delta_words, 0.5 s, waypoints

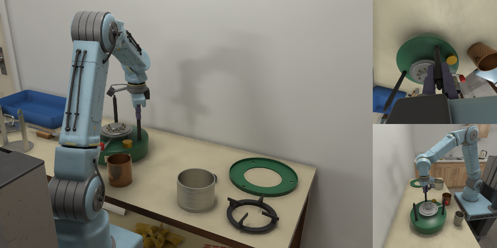R -169 499 1202, 0 100 0, 22 0 -97, 12. Camera 668, 0 41 91, 100 -1 0

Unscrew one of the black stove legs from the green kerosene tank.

R left 6 near 4 ccw 61 close 12
